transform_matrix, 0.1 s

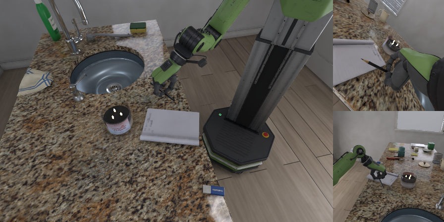R 530 -318 964, 6 -6 -100, 87 -49 8, 0, tips 18 36 106, 23 53 108, 7 45 63, -10 43 55. Camera 941 -23 1490, -51 -35 -78, -54 84 -2
matrix: 0.493 0.868 0.064 0.530 0.870 -0.490 -0.058 -0.318 -0.019 0.084 -0.996 0.964; gripper: 0.000; thumb: 0.018 0.036 0.106; index: 0.023 0.053 0.108; middle: 0.007 0.045 0.063; ring: -0.010 0.043 0.055

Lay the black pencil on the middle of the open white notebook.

matrix: 0.415 0.906 0.090 0.557 0.909 -0.416 -0.001 -0.278 0.036 0.082 -0.996 0.962; thumb: 0.020 0.044 0.102; index: 0.021 0.044 0.102; ring: -0.011 0.042 0.056
